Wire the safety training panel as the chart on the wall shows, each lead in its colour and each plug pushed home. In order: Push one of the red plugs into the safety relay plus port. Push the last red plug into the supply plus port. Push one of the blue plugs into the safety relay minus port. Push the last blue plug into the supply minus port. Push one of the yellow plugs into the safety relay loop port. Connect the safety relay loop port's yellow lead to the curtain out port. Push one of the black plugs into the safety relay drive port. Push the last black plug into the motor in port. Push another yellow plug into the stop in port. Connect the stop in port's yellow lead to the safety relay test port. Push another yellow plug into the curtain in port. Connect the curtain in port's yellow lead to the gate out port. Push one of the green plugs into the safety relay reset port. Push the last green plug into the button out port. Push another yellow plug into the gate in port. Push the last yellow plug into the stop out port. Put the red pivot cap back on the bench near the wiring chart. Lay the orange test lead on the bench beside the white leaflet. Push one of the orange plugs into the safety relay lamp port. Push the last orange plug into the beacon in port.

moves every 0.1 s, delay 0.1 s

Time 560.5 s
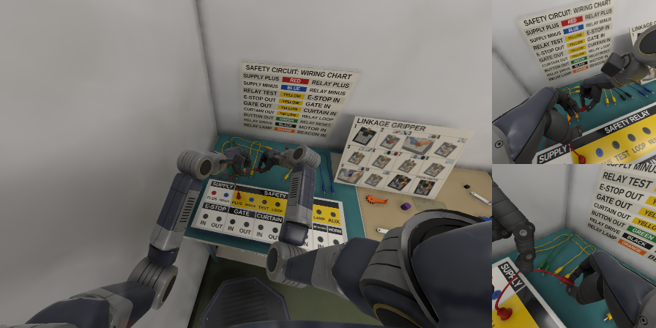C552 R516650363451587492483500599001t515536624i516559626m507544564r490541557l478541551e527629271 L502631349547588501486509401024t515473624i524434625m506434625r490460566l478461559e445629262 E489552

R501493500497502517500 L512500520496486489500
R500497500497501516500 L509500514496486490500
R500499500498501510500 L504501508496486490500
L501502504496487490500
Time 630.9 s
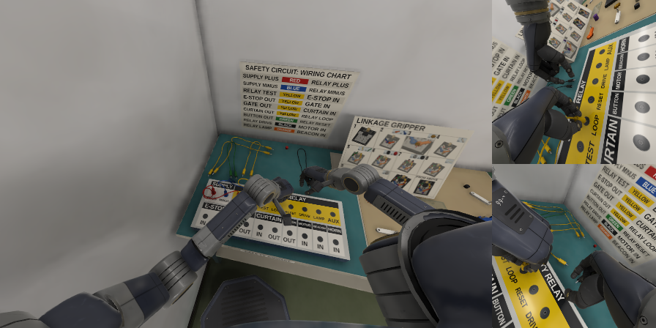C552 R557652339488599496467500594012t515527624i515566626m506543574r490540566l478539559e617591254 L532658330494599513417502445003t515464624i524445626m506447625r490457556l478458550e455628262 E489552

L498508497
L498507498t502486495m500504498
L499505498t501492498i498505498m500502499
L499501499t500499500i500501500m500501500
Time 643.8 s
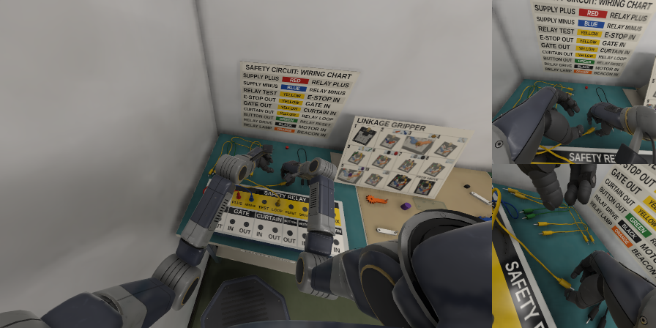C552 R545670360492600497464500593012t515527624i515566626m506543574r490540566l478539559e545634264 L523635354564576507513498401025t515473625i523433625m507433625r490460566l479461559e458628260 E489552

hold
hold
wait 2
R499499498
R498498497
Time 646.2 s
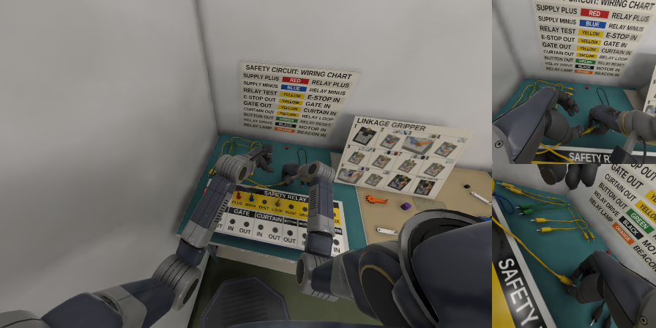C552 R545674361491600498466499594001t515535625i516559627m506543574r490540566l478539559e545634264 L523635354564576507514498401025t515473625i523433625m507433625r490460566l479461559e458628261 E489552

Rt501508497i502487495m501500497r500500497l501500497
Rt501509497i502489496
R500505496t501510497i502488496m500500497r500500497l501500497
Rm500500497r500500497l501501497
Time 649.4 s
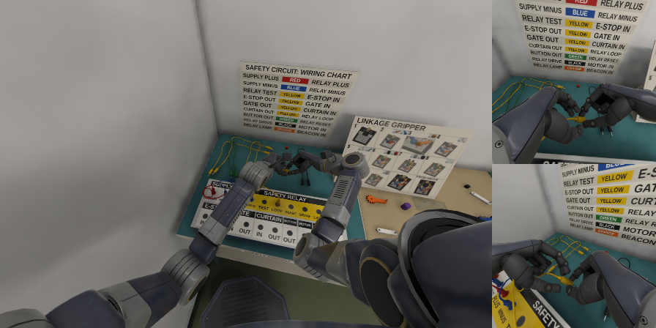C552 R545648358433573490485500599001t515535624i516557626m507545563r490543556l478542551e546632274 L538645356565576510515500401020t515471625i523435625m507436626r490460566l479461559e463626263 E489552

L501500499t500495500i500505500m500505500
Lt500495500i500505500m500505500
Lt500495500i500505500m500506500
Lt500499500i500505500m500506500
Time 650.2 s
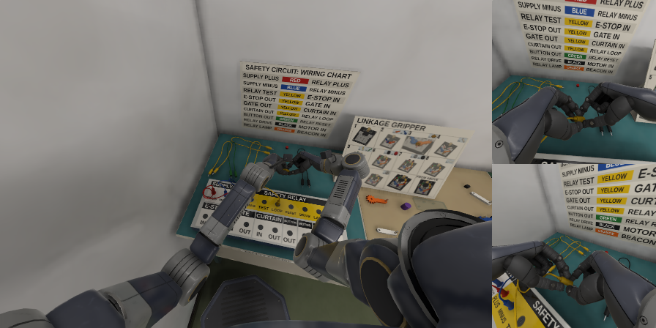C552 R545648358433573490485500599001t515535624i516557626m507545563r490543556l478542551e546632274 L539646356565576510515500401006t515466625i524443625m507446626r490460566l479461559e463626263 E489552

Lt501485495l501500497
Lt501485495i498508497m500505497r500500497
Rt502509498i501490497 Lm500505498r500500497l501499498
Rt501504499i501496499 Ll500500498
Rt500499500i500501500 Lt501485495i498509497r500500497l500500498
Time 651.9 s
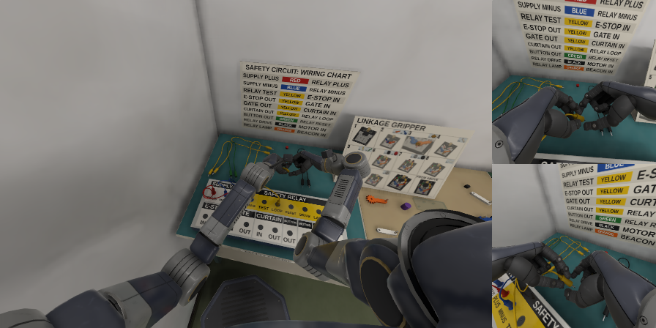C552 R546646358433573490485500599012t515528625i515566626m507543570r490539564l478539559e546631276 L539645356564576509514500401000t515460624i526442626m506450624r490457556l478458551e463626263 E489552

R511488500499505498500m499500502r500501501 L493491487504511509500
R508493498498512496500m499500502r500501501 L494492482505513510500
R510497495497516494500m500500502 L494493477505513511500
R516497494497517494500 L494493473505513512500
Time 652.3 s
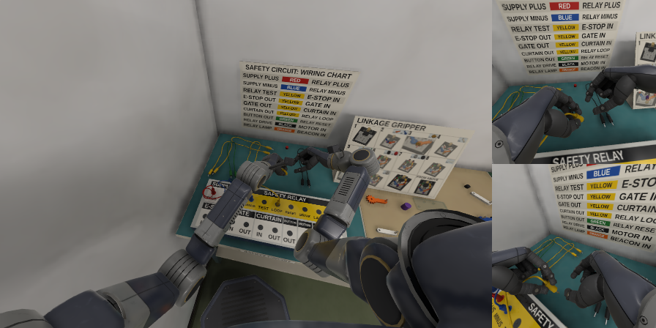C552 R551642358435576496497503600012t515528625i515566626m506543573r490540566l479539560e546632274 L536642349554584505497508400000t514459624i525441627m506451623r490457556l478458551e460628261 E489552

R525497494497517494500 L495493470505514511500
R534497493497517494500 L495496468505514511500
R541497492497517494500 L495496468505513512500
R546497491496516494500 L495496467504513512500
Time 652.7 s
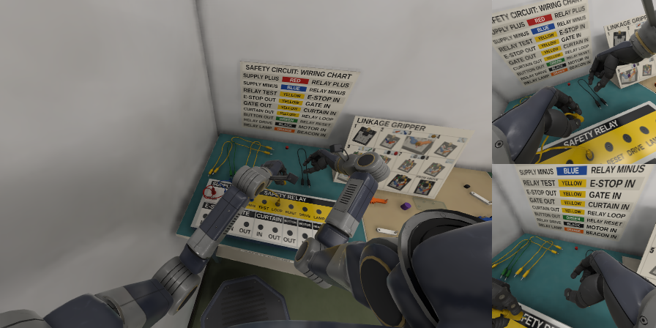C552 R565642356443582508524507597012t515528625i515566626m507543574r490540566l479539560e547632271 L533640337539592502474513404000t514459624i525441627m506451623r490457556l478458551e457630257 E489552

R548496491496516494500 L495498466504514511500
R549495491497515494500 L495499467505514511500
R549495491497515494500e505495515 L495499468505513511500
R549496491497515494500e506494516 L495500470505513511500
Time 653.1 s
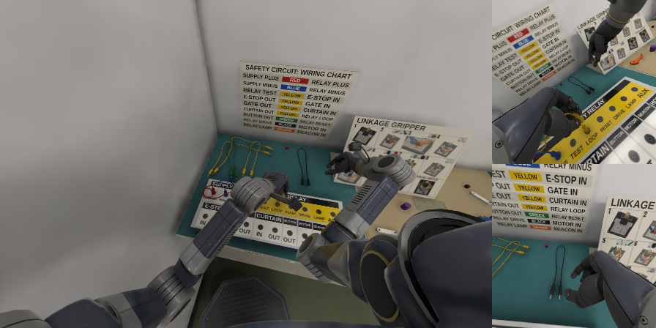C552 R587640353453587517548509587012t515528625i515566626m507543574r490540566l479539560e549631277 L530640322523597503453514413000t514459624i525441627m506451623r490457556l478458551e454632252 E489552

R549497491497515493500 L496501473505514512500
R548497491497516493500 L497502475504514512500
R545496492497517494500 L497504478504513511500
R539497493497517494500 L497506480505513511500
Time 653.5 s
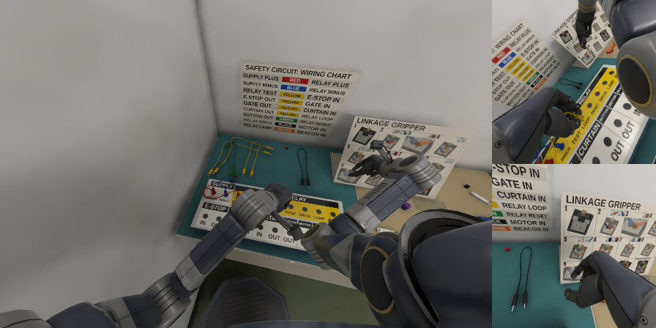C552 R607640350465591522566508575012t515528625i515566626m507543574r490540566l479539560e553629282 L528641312508599507436510424000t514459624i525441627m506451623r490457556l478458551e453632250 E489552

R532497494496517493500 L498508483505514511500
R524498495496517493500 L499509486505514511500
R515500497497516493500 L498515490504510509500
R507500498497516493500 L498521492502506506500
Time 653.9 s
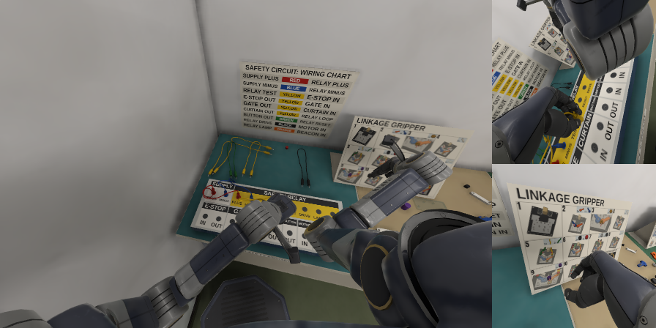C552 R623639348479595524584505555012t515528625i515566626m507543574r490540566l479539560e554627285 L527644305493599515420503440000t514459624i525441627m506451623r490457556l478458551e451633249 E489552

R502500498498512495500 L499522495501503503500
L499519498
R500499499 L499513498
hold
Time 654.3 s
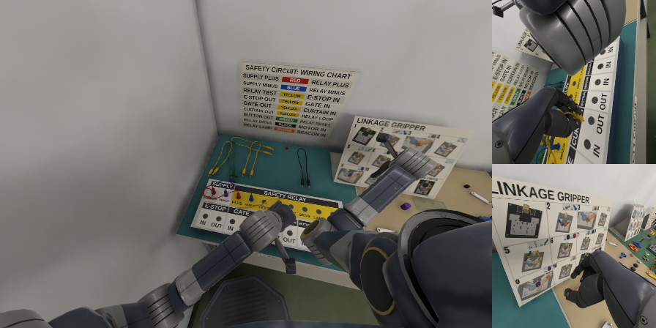C552 R626640347490597524592500540012t515528625i515566626m507543574r490540566l479539560e552628284 L527654303488598517417499445000t514459624i525441627m506451623r490457556l478458551e450634245 E489552

hold
hold
hold
L498500499497500496500
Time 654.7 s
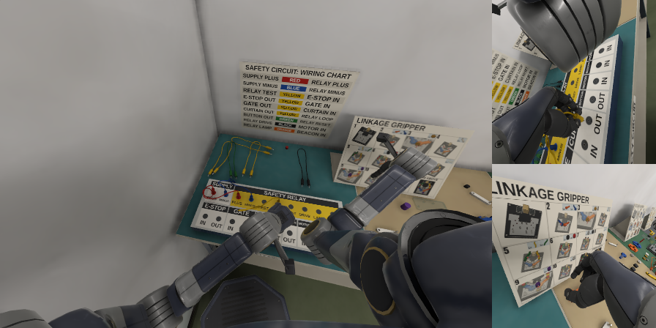C552 R626640348490597524592500540012t515528625i515566626m507543574r490540566l479539560e552628284 L527655303488598517417500445000t514459624i525441627m506451623r490457556l478458551e449634244 E489552

L497502499493500493500
L496503499492500492500
L496502499492500492500
L497502500
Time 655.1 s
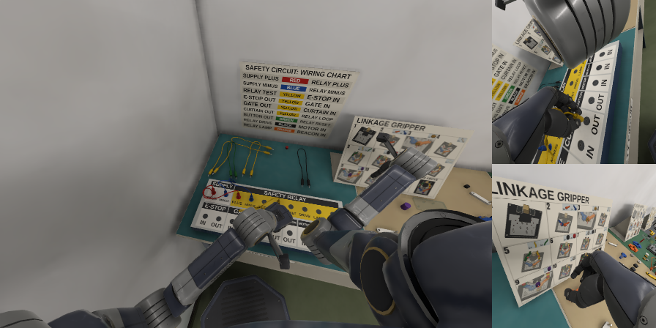C552 R626639348490597524592500540012t515528625i515566626m507543574r490540566l479539560e552628284 L526656303497600509417502445000t514459624i525441627m506451623r490457556l478458551e448634242 E489552

L499503502
L499503503500500500500
L499503502
L499503500
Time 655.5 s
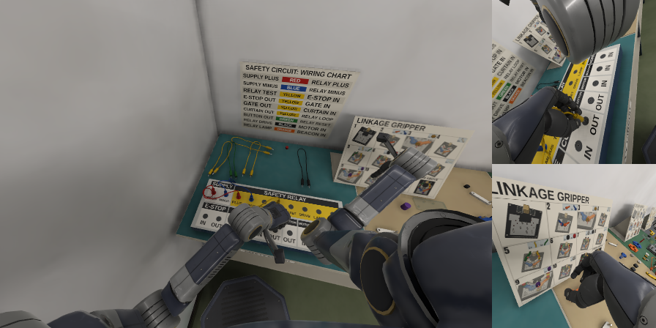C552 R626640348490597524592500540012t515528625i515566626m507543574r490540566l479539560e552628284 L526657304500600505417503445000t514459624i525441627m506451623r490457556l478458551e448634242 E489552

L499502499
L499503498
R499499499 L499504497
hold
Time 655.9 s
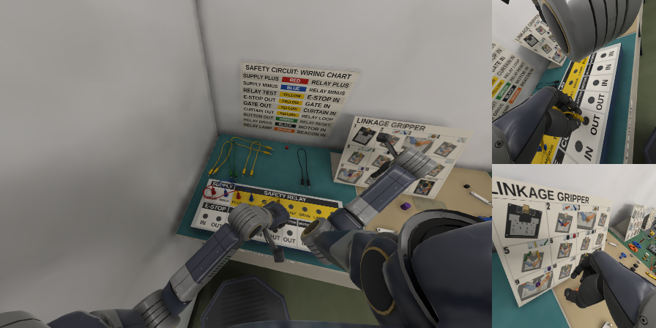C552 R626639348490597524592500540012t515528625i515566626m507543574r490540566l479539560e552628284 L526658304501600505417503445000t514459624i525441627m506451623r490457556l478458551e448634242 E489552

hold
hold
L499497498
L499491499
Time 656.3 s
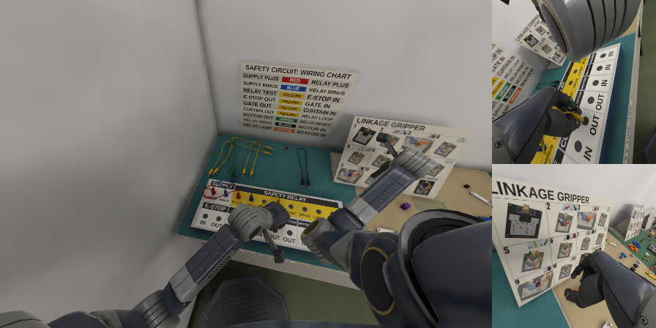C552 R626640348490597524592500540012t515528625i515566626m507543574r490540566l479539560e552628284 L526658304501600505417504445000t514459624i525441627m506451623r490457556l478458551e447634242 E489552

L500492499
hold
hold
L499499499
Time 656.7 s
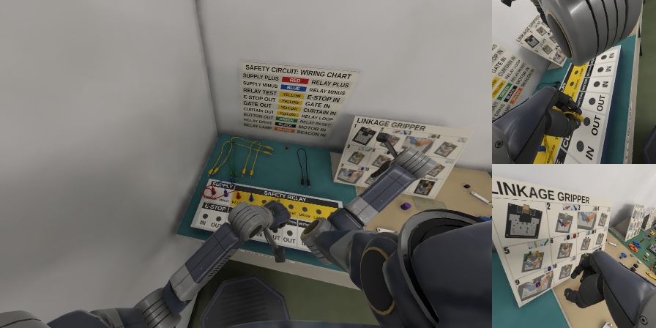C552 R626639348490597524592500540012t515528625i515566626m507543574r490540566l479539560e552628284 L526656304500600505417503445000t514459624i525441627m506451623r490457556l478458551e448634243 E489552

hold
L497501496500500497500
L496503494499500495500
L497503496
L499502501
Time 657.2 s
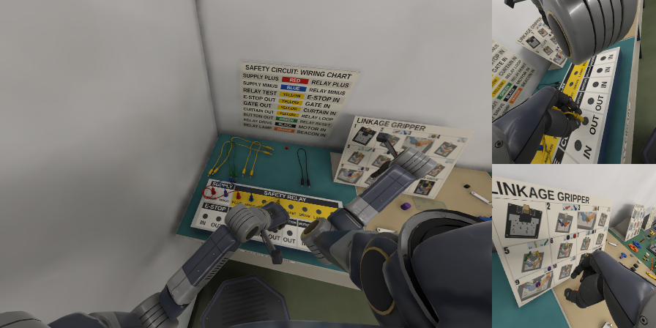C552 R626639348490597524592500540012t515528625i515566626m507543574r490540566l479539560e552628284 L525657303505600504417506445000t514459624i525441627m506451623r490457556l478458551e446635239 E489552

L500503503
L500503503
L499502500
L499502498
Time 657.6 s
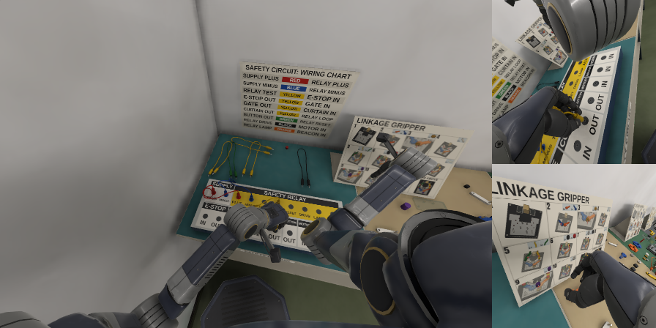C552 R626640348490597524592500540012t515528625i515566626m507543574r490540566l479539560e552628284 L525658304505600504417506445000t514459624i525441627m506451623r490457556l478458551e447635240 E489552

L499503497
L499504497
L499504498500500500500
hold
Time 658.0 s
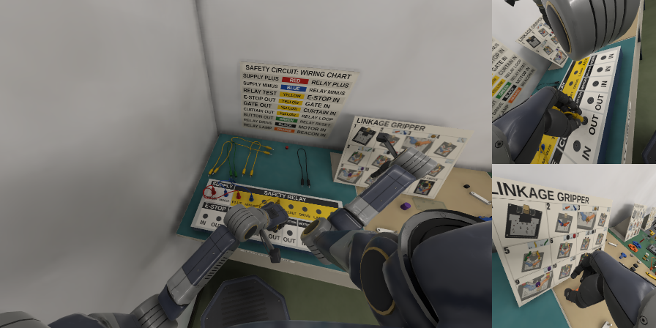C552 R626639348490597524592500540012t515528625i515566626m507543574r490540566l479539560e552628284 L526658304505600504417507445000t514459624i525441627m506451623r490457556l478458551e447635240 E489552

hold
hold
L498502498
L498504498t502486495m500503499
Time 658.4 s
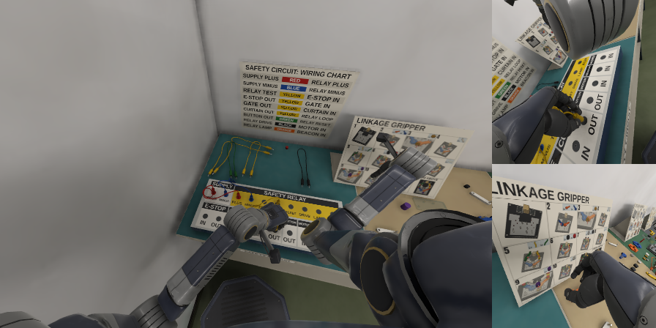C552 R626640348490597524592500540012t515528625i515566626m507543574r490540566l479539560e552628284 L525659304505600504417507445000t514459624i525441627m506451623r490457556l478458551e446635239 E489552

L498505498
L498505499t502487495i497512496
L499501500t502492497i497509497m500499500r500501502l500501501
L500496500500500501500t501501499i498503498m501492501r500501504l501501503
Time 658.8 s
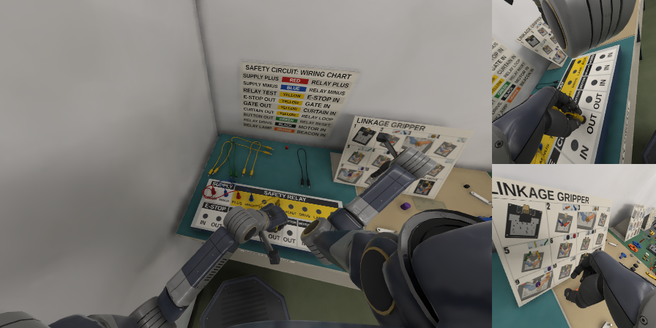C552 R626639348490597524592500540012t515528625i515566626m507543574r490540566l479539560e552628284 L525660303505600504417507445000t514459624i525441627m506451623r490457556l478458551e446635239 E489552

L501494499503500504500t501507501i498498499m501488502r500503507l501502507
L502492498507500507500t501509500m501488502r500502508l500501505
L503492496508500509500t501508501i499500499m500490502r500501505l500501503
L503494496507500509500t500504500m500496500r500500502l500500502
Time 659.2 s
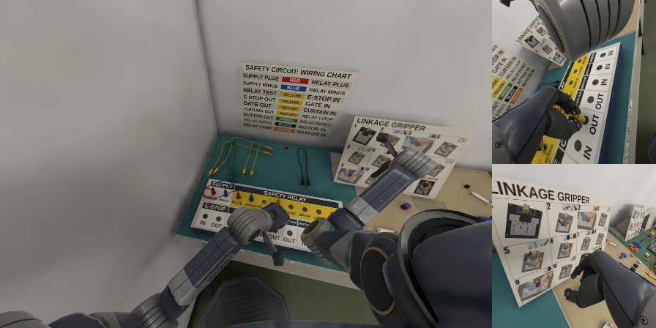C552 R626639348490597524592500540012t515528625i515566626m507543574r490540566l479539560e552628284 L526657303497599510417503445012t515467624i524439626m507439625r490460564l478461557e448634241 E489552

L501496498505500505500t500501500m499500500r500500501
Lt500499500m500501500r500500501l500500502
L499500499
Lt500496500i500504500m500504500
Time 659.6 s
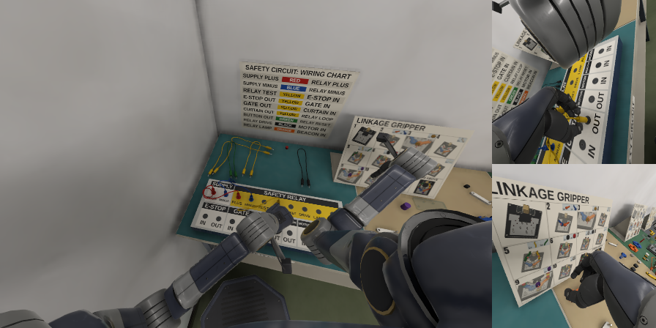C552 R626639348490597524592500540012t515528625i515566626m507543574r490540566l479539560e552628284 L526656303491598516416501445015t515468624i524439625m506438625r490460566l478461559e448634242 E489552

Lt500495500i500505500m500505500
Lt500495500i500505500m500505500
Lt500495500i500505500m500505500
Lt500495500i500505500m500505500
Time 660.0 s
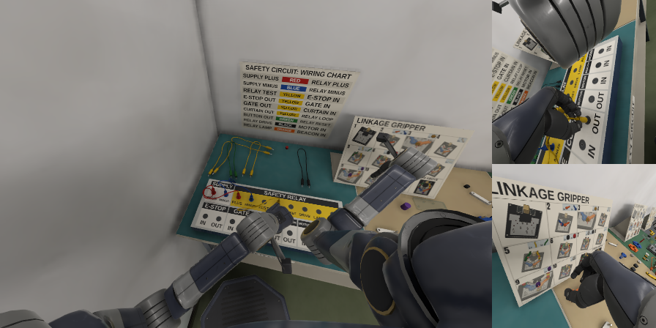C552 R626639348490597524592500540012t515528625i515566626m507543574r490540566l479539560e552628284 L526656303491598516416501445004t515463625i524444626m506444625r490460566l478461559e448634242 E489552

Lt500495500i500505500m500505500
Lt500497499i499502499m500501499
Lt500492497i499503498m500503497r500500499l501500499
Lt501488495i498505497m500506496r500500497l501500497
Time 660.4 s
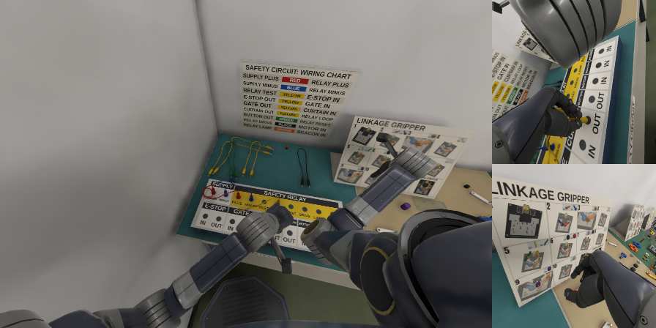C552 R626639348490597524592500540012t515528625i515566626m507543574r490540566l479539560e552628284 L526656303491598516416501445001t515462625i524447626m506445626r490460566l478461559e448634242 E489552

Lt501488495
Lt501488495i499506498m499508496r500500497l501500497
L499501498r500500497l501499498
L499503498l501499498
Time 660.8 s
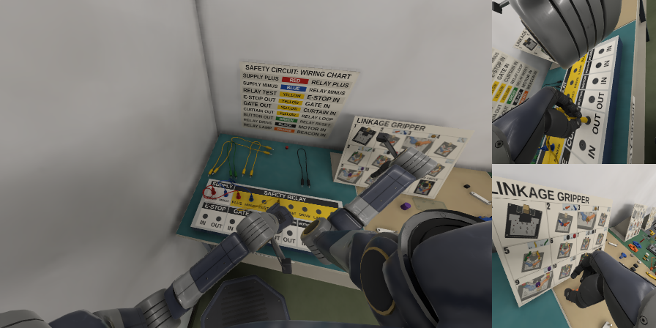C552 R626640348490597524592500540012t515528625i515566626m507543574r490540566l479539560e552628284 L526656303491598516416502445000t516459624i524448625m506445625r490460562l479461555e448634242 E489552

L498507498t500489496r500500497l500500498
L498511498
L497514497499500501500m500507497r500499497l500500498
L497516497
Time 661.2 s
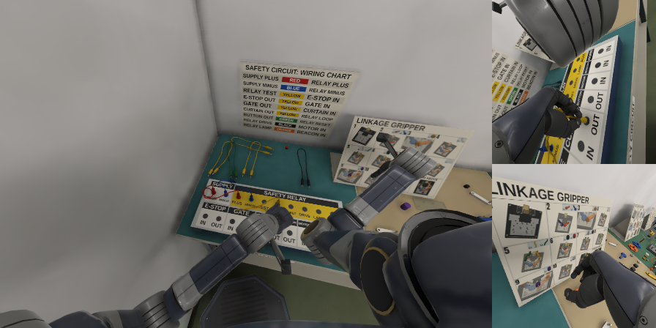C552 R626639348490597524592500540012t515528625i515566626m507543574r490540566l479539560e552628284 L527658303492598516416502445000t516458623i524448625m505446625r491460559l479460553e448635241 E489552

L497516497t500491497i498505498m500506498l500499499
L497517496i498504499r499499499l500499499
Lt500495499i499502500m501504499r499498500l500499500
L497516497
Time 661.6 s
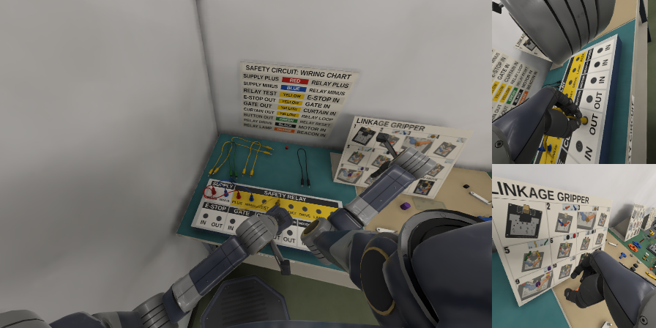C552 R626640348490597524592500540012t515528625i515566626m507543574r490540566l479539560e553628285 L527659304493598518416504445000t515459623i524449625m505446625r490459557l479459552e447635241 E489552

Li499502499r500500502l500500502
hold
hold
L498506498t500496499i499501500m500502499r500500501l501501501
L499498499t500503500i500495501m500496500r500501503l500500502
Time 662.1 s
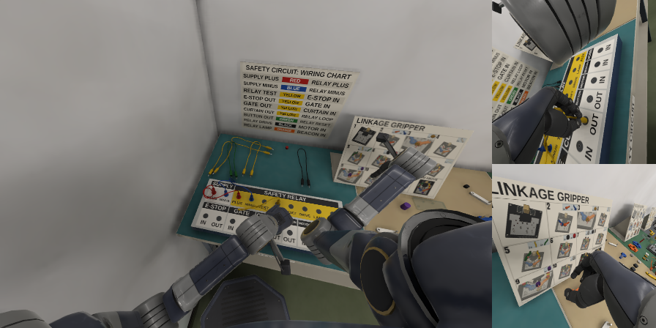C552 R626639348490597524592500540012t515528625i515566626m507543574r490540566l479539560e553628285 L527659304493598518417504445000t516459624i524448625m506446625r490458559l478459554e448635241 E489552

L500496500t499511501i501489501m500490500r500502504l501501505
L500496500t499505500i500495500m501497499r500502504l500501504
L499494498t499511500i500489500m501491500r500501503
L499491498t500503500i499497500m500498500r500500502l500500501
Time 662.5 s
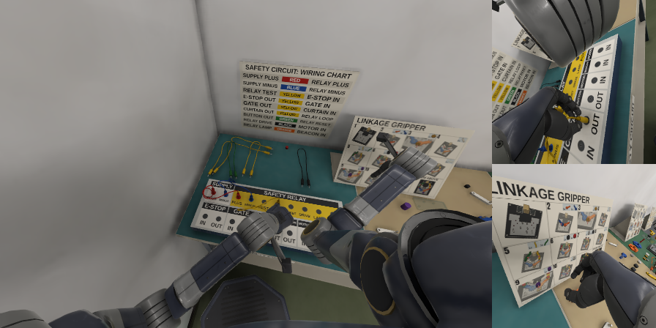C552 R626639348490597524592500540012t515528625i515566626m507543574r490540566l479539560e552628284 L526657303491598515416501445012t515466624i524440626m506439625r490460563l479460558e448634242 E489552

L499488499t500511500i500489500m500490500l501500501
R498500499499501500500 L500485499t500503500i500497500m500498500r500499501
R493500501497507500500 L500480499t500510500i500490500m500490500
R486498503496513499500 L499476499t500508500i500492500m500492500
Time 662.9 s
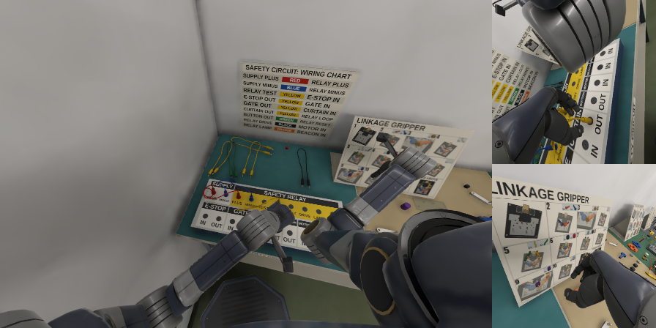C552 R625640348490597523592501538012t515528625i515566626m507543574r490540566l479539560e551628284 L527651303491598515416501445027t515474624i524432626m507432625r490460565l479461559e450634246 E489552

R475496504496515499500 L499472500
R464496505496515499500 L499470499
R457496507496514499500 L499469498
R454496509497513500500 L497471499t500494500i500505500m500504500
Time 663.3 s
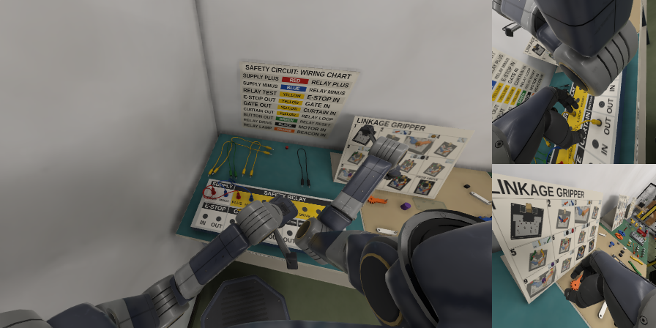C552 R615639350495598519598501519012t515528625i515566626m507543574r490540566l479539560e547628284 L527641303491598516416501445043t515482624i524424626m507424625r490460566l479461559e452632251 E489552

R452497510497512500500 L483482502i500506500m500505500
R451499509496511500500 L469493505i500506500m500505500
R451501509496510500500 L460498507t500496500i500506500m500505500
R452503509497510500500 L458498507t500499500i500502500m500502500
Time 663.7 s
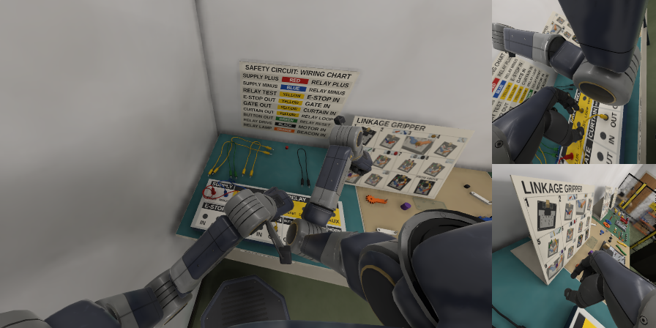C552 R595638354499599515600501500012t515528625i515566626m507543574r490540566l479539560e540627284 L519632305491598516416501445032t515476624i524430626m506429625r490460566l479461559e452632252 E489552

R453509508497512501500 L462500506t501496499i499503499m500502499
R456515508497512501500 L470502505t500498500i500501500m500503500
R463525507497509500500 L483502503t500497500i500503500m500502500
R470533506498507500500 Lt500493499i500505499m500503499r500500498l500500498
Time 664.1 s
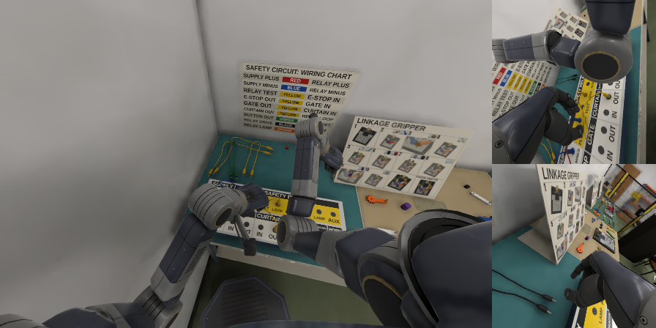C552 R575642358502599510598500482012t515528625i515566626m507543574r490540566l479539560e534625287 L504632308491598515416501445025t515473624i523433625m506432625r490460566l479461559e448634246 E489552

R480538503 Lt500501500i500500499m499500500r500500501l500501500
R489539501 Lt500502500i500498500m500500501r500500501l500500501
R495535499
R498528499
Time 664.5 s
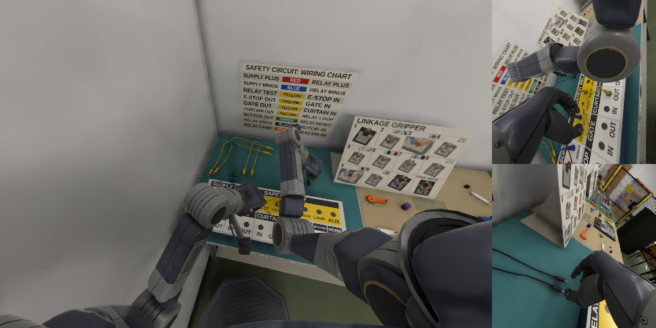C552 R565661360502600508597500476012t515528625i515566626m507543574r490540566l479539560e532625284 L502633308491598515416501445023t515472624i524434625m506433625r490460566l479461559e448634245 E489552

R499521499
R499515499
R499507499
hold
